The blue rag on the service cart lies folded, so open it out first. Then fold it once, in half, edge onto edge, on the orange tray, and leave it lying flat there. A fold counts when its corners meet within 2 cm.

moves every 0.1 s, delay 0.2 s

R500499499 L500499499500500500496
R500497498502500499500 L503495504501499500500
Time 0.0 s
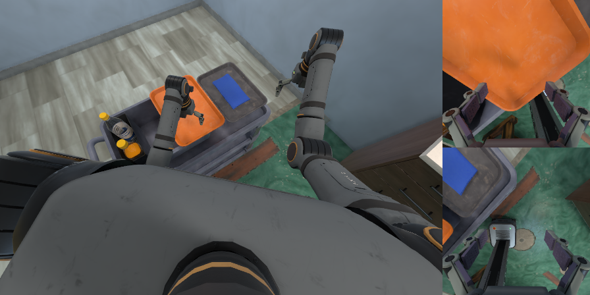C569 R574628358500600500598500480106e560598282 L461657345500600500598500479106e444619267

R500493498505500498500 L508489511504498500487
R499487497510500497500 L516480523506496501500
R499481497514500496500 L524472533508494501488
R499476496517500494500 L530466541509492501500
R500472496518500494500 L533463544510491501487
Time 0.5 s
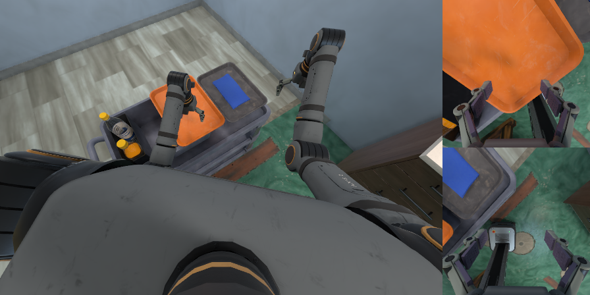C569 R574626357502600507598499479106e559600280 L464653350500600504598501482092e447618269

R499467496519500493500 L533463545509491501500
R499463496519500494500 L532463546509492501487
R499463496516500494500 L532463546509492501500
R499468496513500496500 L532462546509492501487
R499477498508500497500 L532462546510492501500
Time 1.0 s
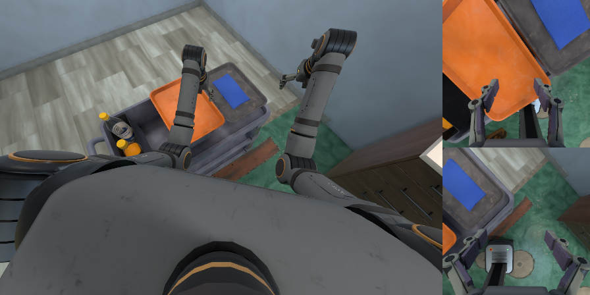C569 R573615356510594531598496479106e553607272 L476640367497599515600504494070e462612283

L532462546510491501488
R500495499 L532463546511491502500
L533463545511491502488
L533463545512492502500
L532462545512492502492
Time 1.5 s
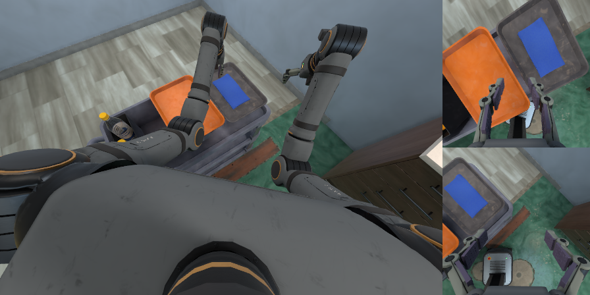C569 R573606356514589542597495478106e550607271 L491623389491596528599506509048e473598298

L528466540511493502500
L523472533509494501500
L515481522507496500500
hold
hold
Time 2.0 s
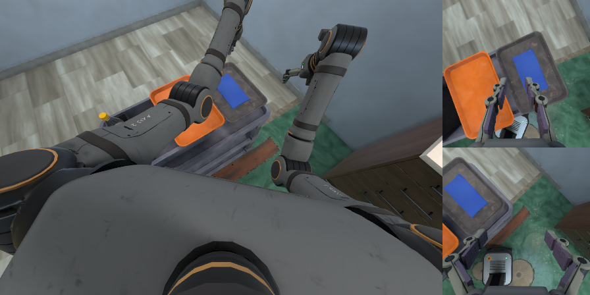C569 R573606355514590542597495478106e549607271 L504610406484591539598508520036e480577310

hold
L499499498
hold
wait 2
R499498498 L499499497
L498498496
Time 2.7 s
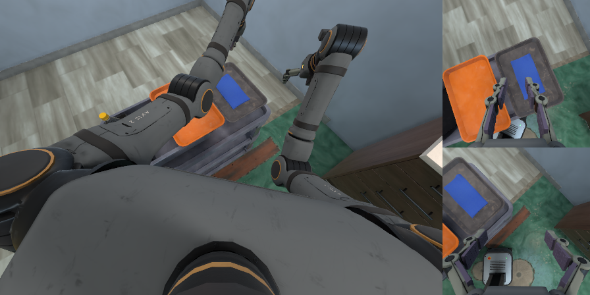C569 R573606355514590542597495478106e550607271 L505608408485590542597507522036e481573311

hold
hold
R499499499
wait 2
R499500499 L499500498
R499503499e501504501 L499503498e499500503
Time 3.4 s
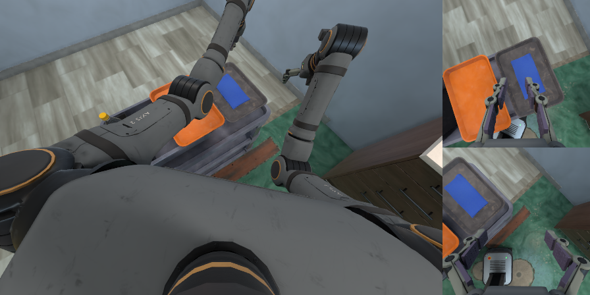C569 R573606355514590542598495478106e549607271 L505608408485590542597507522036e481574311

R499508498e501509501 L499509498e499505503
R499515498e502516501 L499515498e499512503
R500521499e502521501 L499520499e499517502
R500526499e501525500 L499526499e499521502
R500530499e501527499 L499529498e499523502
R499530499e501527499 L499530498e499524501
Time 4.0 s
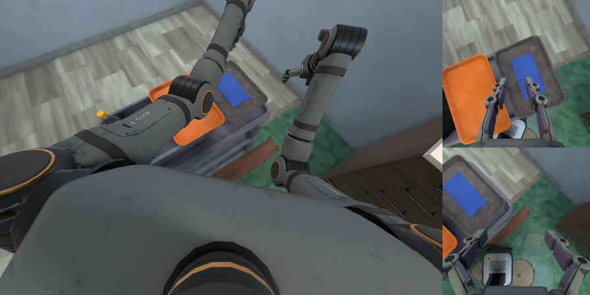C569 R573606355514590542598495478106e549608271 L505608408485590542597507522036e481574311

R499528499e501526500 L499527498e499523502
R499525499e501526501 L499525498e500522502
R499523499e501525502 L499523498e500522502
R499524499e501525501 L499524498e500522502
R499524499e501525501 L499524498e500522502
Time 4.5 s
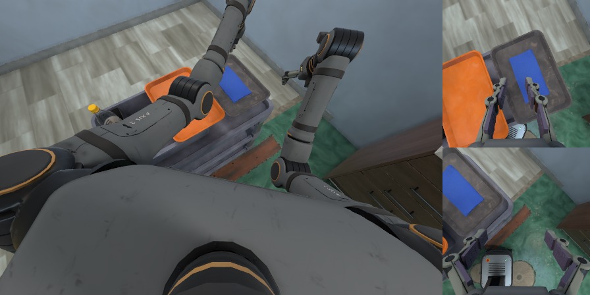C569 R573608355514590542597495478106e549608270 L505610408485590542597507522036e481575311

R500525499e501525500 L499525498e500522502
R500523499e502524502 L499523498e500521502
R500524499e502525501 L499524498e500521502
R499523499e501525501 L499523498e500521502
R499524498e501525501 L499524498e500521502
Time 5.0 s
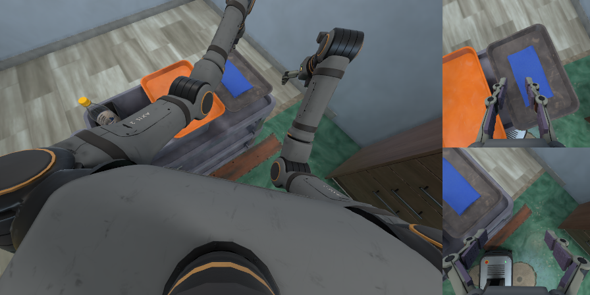C569 R573608355514590542597495478106e549609270 L505610408485590542597507522036e481576311

R499523499e501525501 L499523498e500521502
R499524499e501525501 L499524498e500521502
R499523499e501524502 L500523498e500521502
R500523499e501525501 L500524498e500521502
R500523499e501525501 L500523498e500521502
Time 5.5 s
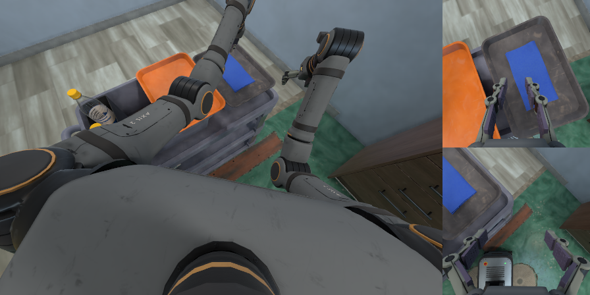C569 R573608355514590542598495478106e549609270 L505610408484590542597507522036e481576311

R500523499e502525501 L499523499e499521502
R499524499e501525501 L499523499e499522502
R499524499e501525501 L499524499e499522502
R499525499e501525501 L499525498e499522502
R499524499e501525501 L499524498e500522502
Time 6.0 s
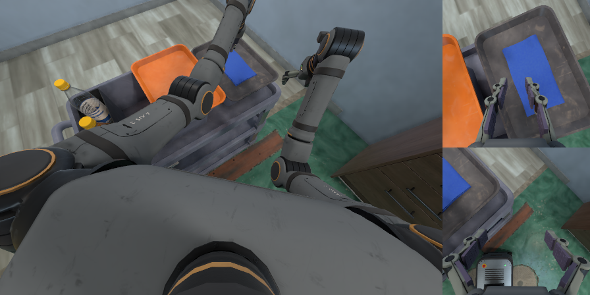C569 R573607355514590542597495478106e549608270 L505610408485590542597507522036e481574311

R500521499e501524503 L499521498e500521502
R500516499e502522504 L499516498e500519503
R500510499e502515504 L499509498e500512503
L499504498
hold
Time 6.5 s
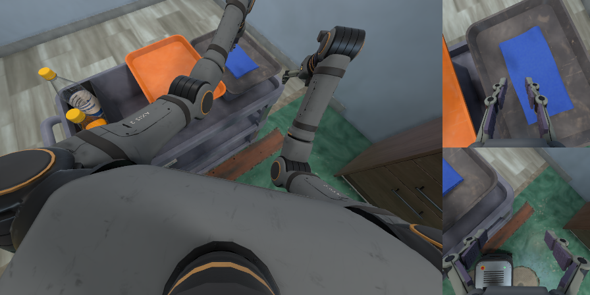C569 R573607355514590542597495478106e549608271 L505609408484590542597507522036e481574311

hold
hold
L499505499
L499511499499500500500
L498519499498501500500
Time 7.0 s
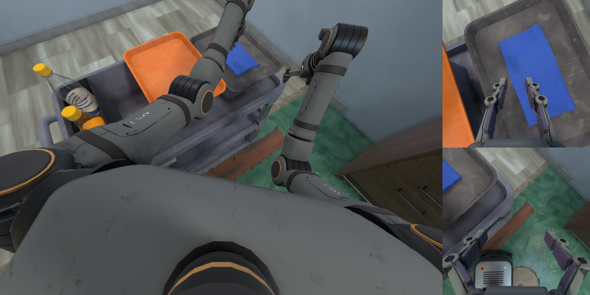C569 R573606355514590542597495478106e550607271 L505608408485590542597507522036e481574311

R499499499 L498523499
L498523499
L498519498
L499514498
L499509498
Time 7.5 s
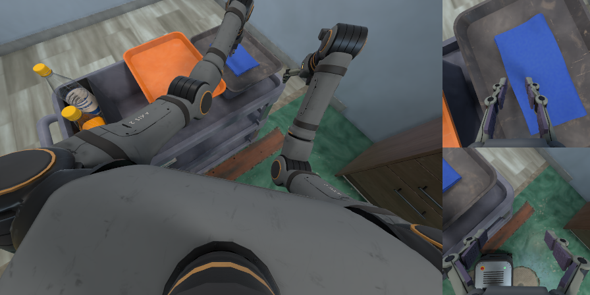C569 R573606355514590542597495478106e550607271 L504616408485590540598507521036e480575311

L499505498
hold
hold
hold
L499503498499500501492
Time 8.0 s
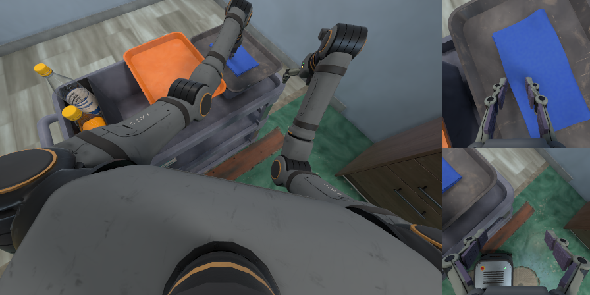C569 R573606356514590542598495478106e550607272 L504619408485590541598507521036e480576311

hold
hold
hold
L498504498499500500490
hold
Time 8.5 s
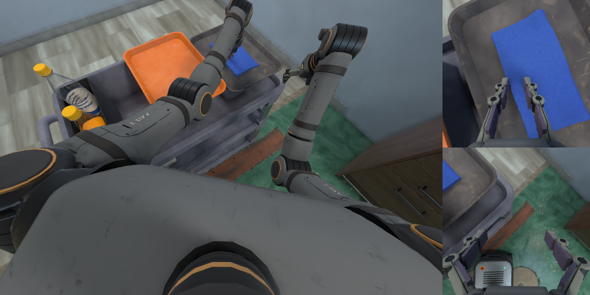C569 R573606356514590542597495478106e549607272 L505619408485590541598507521028e480576311

hold
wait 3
L497500498499500501497
L497498498499500501490
L498497498
hold
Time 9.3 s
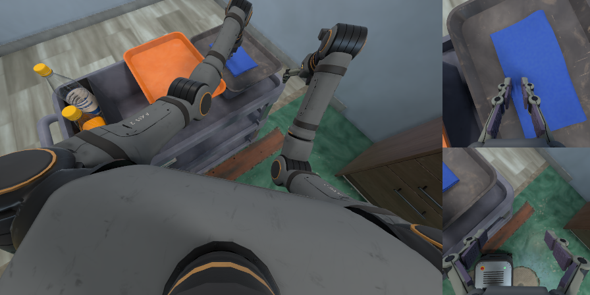C569 R573606356514590542598495478106e549607272 L505619408486590540598506521019e479576311

hold
L499498498
hold
hold
hold
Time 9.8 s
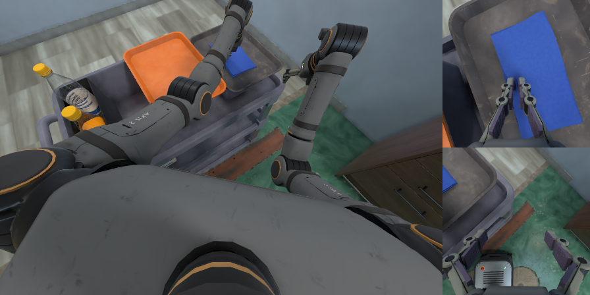C569 R573606355514590542597495478106e549607271 L504618408485591540598507520008e480575311

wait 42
L499499498500500500495
hold
hold
hold
hold
hold
hold
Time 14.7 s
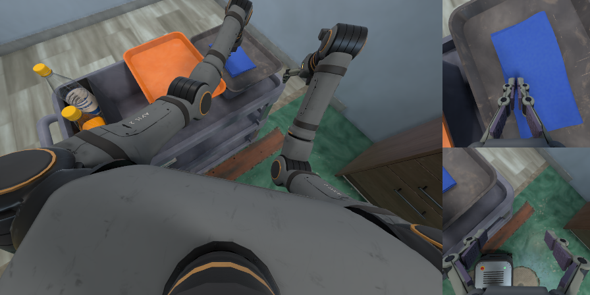C569 R573606355514590542597495478106e549607271 L504618408485591540598507520003e480575311

hold
L500497499501500499500
L502491500501500496500
L505483502501501493500
L508471505501502489500
L512461509502503486500
L518452512504504486500
L522450513507503487500
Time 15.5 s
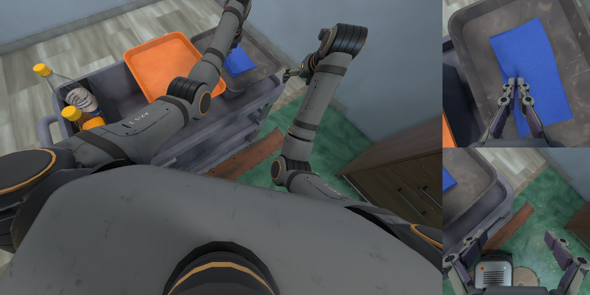C569 R573606355514590542598495478106e549607271 L506614409491591541598501520003e479575312

L522456512508502491500
L519466509508501494500
L512479505
L505489502503500498500
hold
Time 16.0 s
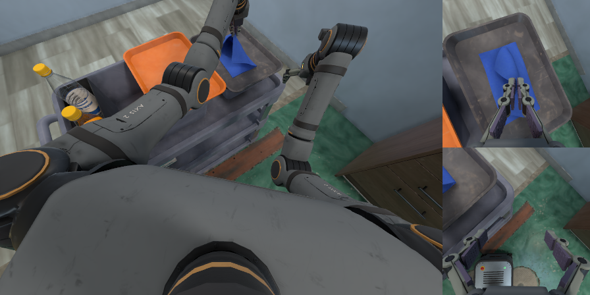C569 R573606355514590542597495478106e549607271 L514596414507588548597484515003e479568315

L499498499501500499500
hold
hold
hold
hold
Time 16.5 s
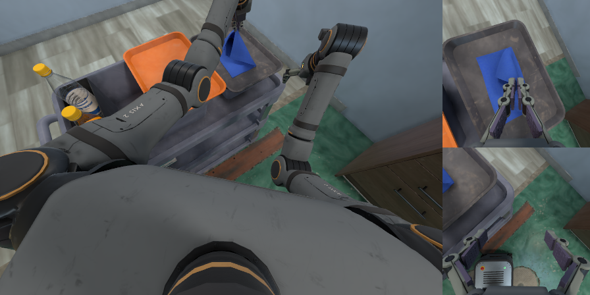C569 R573606355514590542598495478106e549607271 L516594415509586550597482515003e479567315

hold
R499496499 L499496498
R500491499e501492501 L499491498e499489501
R500483499e501484500 L499483498e499481501
R500476499e501476500 L499476498e499473501
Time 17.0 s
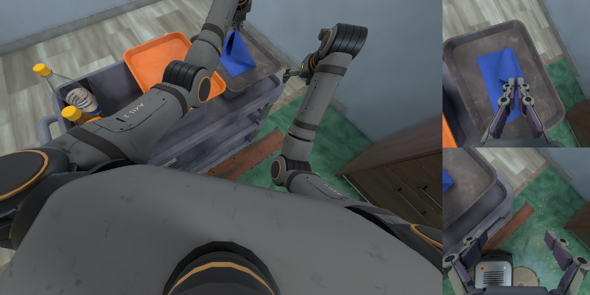C569 R573606355514590542597495478106e549607271 L516594415509586550597482515003e479567314

R499470498e501472501 L499470498e499469502
R499466498e501470503 L499466498e500466502
R499466499e501470504 L499466498e500466502
R499469500e502471503 L499469498e499468502
R499471499e501472502 L499471498e499469502
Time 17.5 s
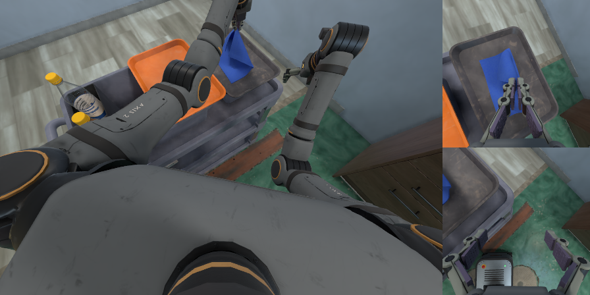C569 R573605355514590542597495478106e549607272 L516593415509586550597482515003e479567315

R500472499e501473501 L499471499e499469502
R500473499e501473500 L499473499e499470501
R500472499e502473501 L499471498e499469501
R499472499e501473501 L500472498e500470501
R499474499e501474500 L500473498e500471501
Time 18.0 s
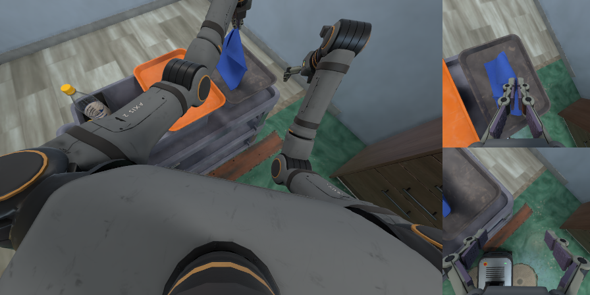C569 R573604355514590542598495478106e550606272 L515592415509586550597482515003e479565315

R499474499e501474500 L500473498e500470501
R500474499e501473500 L499473498e499470501
R500471499e501472501 L499472498e499469501
R499471498e501472501 L499472498e499469501
R499474498e501473499 L499474498e499471501
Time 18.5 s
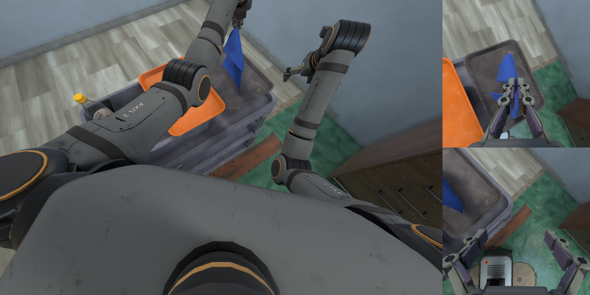C569 R573604355514590542598495478106e550606272 L516592415509586550597482515003e479565315

R499480499e500477497 L499479498e499474501
R499488499e501484498 L499487498
hold
R500497499
hold
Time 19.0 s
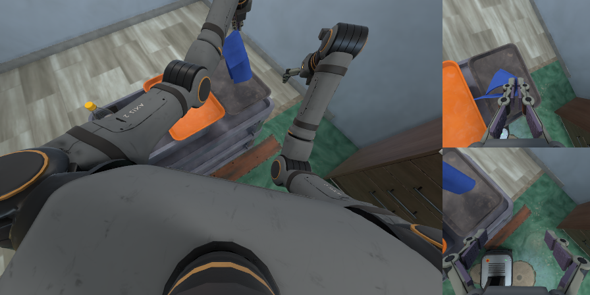C569 R573606355514590542598495478106e549607271 L516593415509586550597482515003e479567314

hold
hold
hold
hold
hold
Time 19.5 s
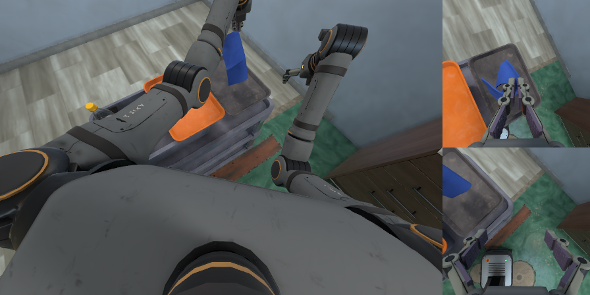C569 R573606355514590542597495478106e549607271 L516594415509586550597482515003e479568314

R499499499
hold
hold
hold
hold
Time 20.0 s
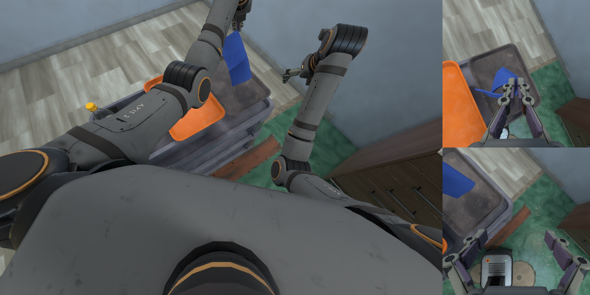C569 R573606355514590542597495478106e549607271 L516594415509586550597482515003e479568314

hold
hold
hold
hold
hold
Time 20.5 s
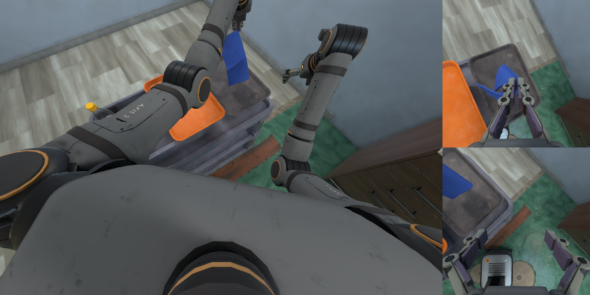C569 R573606355514590542597495478106e549607271 L516594415509586550597482515003e479567314

hold
hold
hold
hold
hold
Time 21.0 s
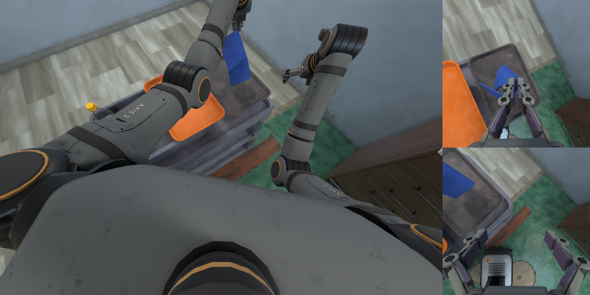C569 R573606355514590542597495478106e549607271 L516594415509586550597482515003e479567314

hold
hold
hold
hold
hold
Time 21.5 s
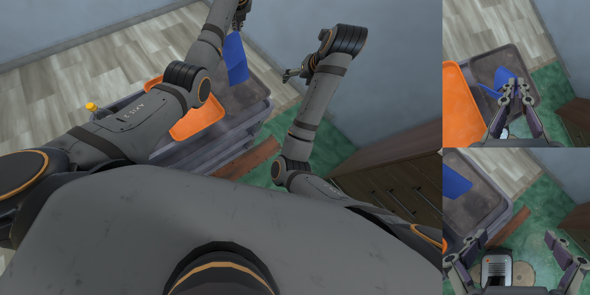C569 R573606355514590542597495478106e549607271 L516594415509586550597482515003e479567314

hold
hold
hold
hold
hold
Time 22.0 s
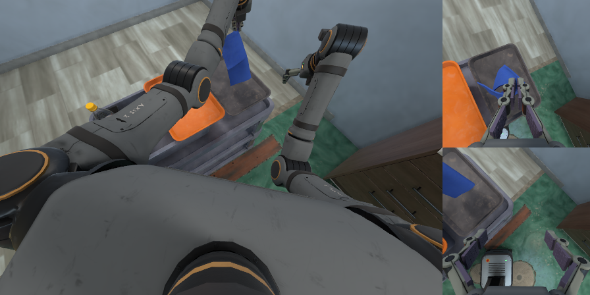C569 R573606355514590542597495478106e549607271 L516594415509586550597482515003e479567314

hold
hold
hold
hold
hold
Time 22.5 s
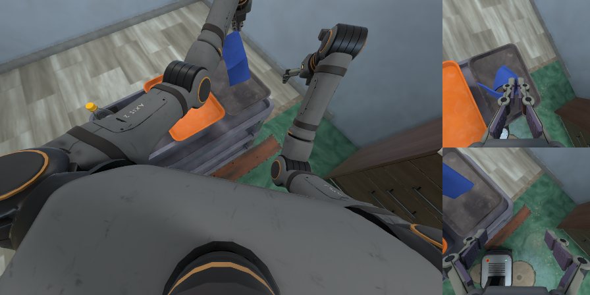C569 R573606355514590542597495478106e549607271 L516594415509586550597482515003e479567314

hold
hold
hold
hold
hold
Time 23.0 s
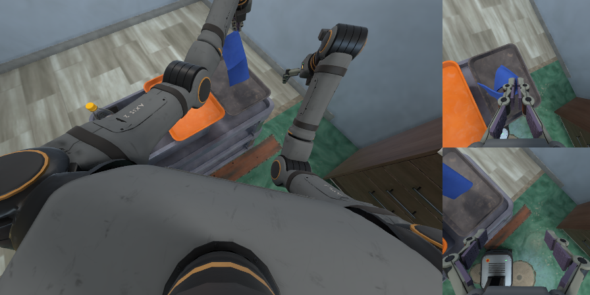C569 R573606355514590542597495478106e549607271 L516594415509586550597482515003e479567314

hold
L489496500499503501500
L476493501499507503500
L459489504498512505500
L446486506497515507500
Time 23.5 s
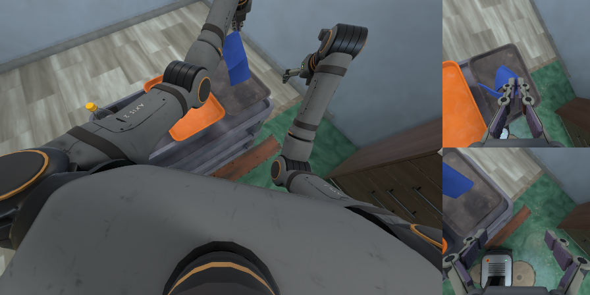C569 R573606355514590542597495478106e549607271 L516594415509586550597482515003e479567314

L439484507496517508500
L436483507496518509500
L436483507497519510500
L436483507498518511500
L437486507499517510500
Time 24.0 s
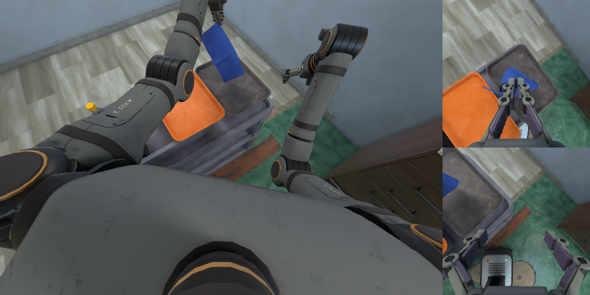C569 R573606355514590542598495478106e550607271 L494588418510589545599492494003e468567319

L437489507500516509500
L438494506501515508500
L440497506502513507500
L441501505504512506500
L442502505505512506500
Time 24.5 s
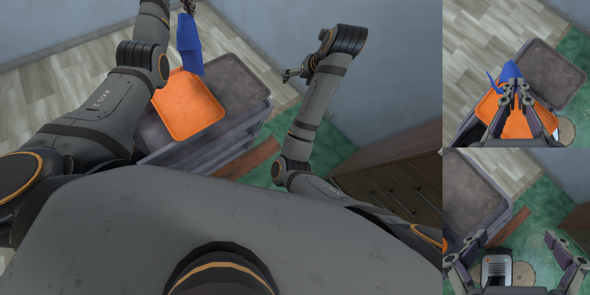C569 R573606355514590542598495478106e550607271 L468583422508591541595505469003e454561323

L441502505506512506500
L441501505506512507500
L441502504507512507500
L442502504508512508500
L442503505509512508500
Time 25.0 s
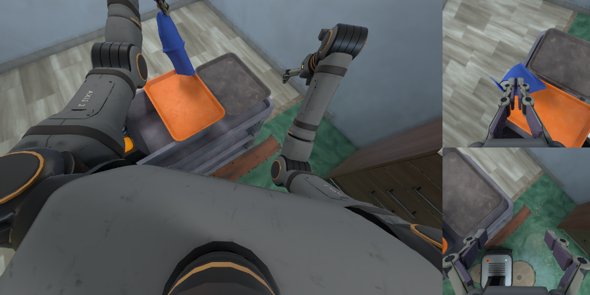C569 R573606355514590542598495478106e550607271 L445584425508589545588514455003e441562323

L444502505510512509500
L452501503509510508500
L463500501508507507500
L478499500505504504500
hold
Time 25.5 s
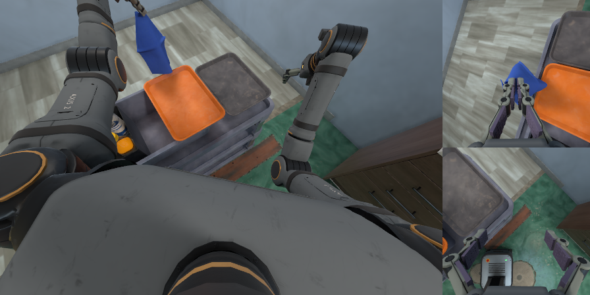C569 R573606355514590542598495478106e550607271 L419586428507584554575531442003e428563320

hold
hold
hold
hold
hold
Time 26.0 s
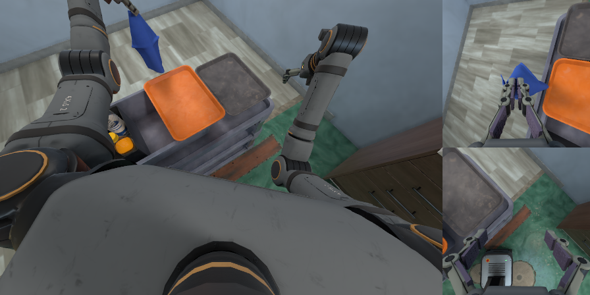C569 R573606355514590542597495478106e550607271 L413586429506582558572536441003e425564319

hold
L502498497
L503498497
hold
hold
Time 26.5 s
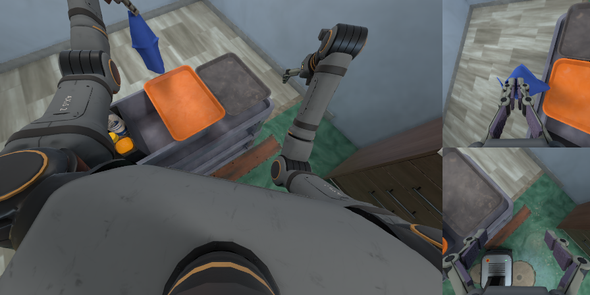C569 R573606355514590542597495478106e550607271 L413586429506582558572536441003e425564319

hold
hold
hold
hold
hold
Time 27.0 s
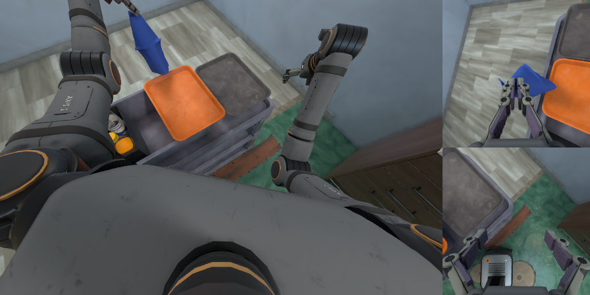C569 R573606355514590542597495478106e550607271 L413586429506582558572536441003e425564319

hold
hold
hold
hold
hold
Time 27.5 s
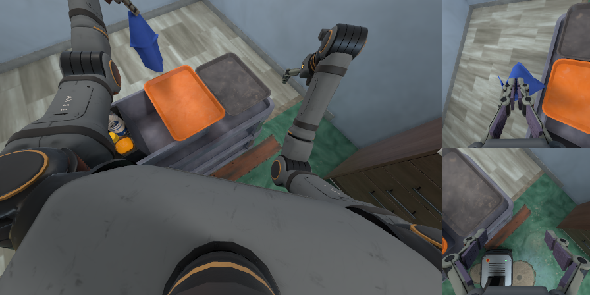C569 R573606355514590542597495478106e550607271 L413586429506582558572536441003e425564319

hold
hold
hold
hold
hold
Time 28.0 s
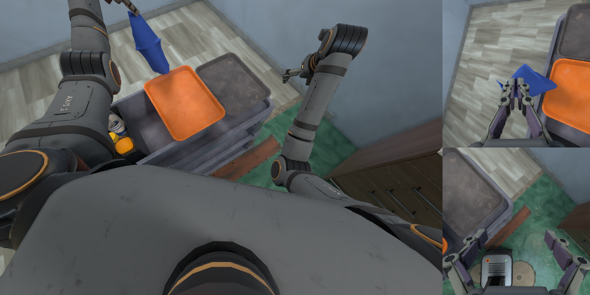C569 R573606355514590542597495478106e550607271 L413586429506582558572536441003e425564319

hold
hold
hold
hold
hold
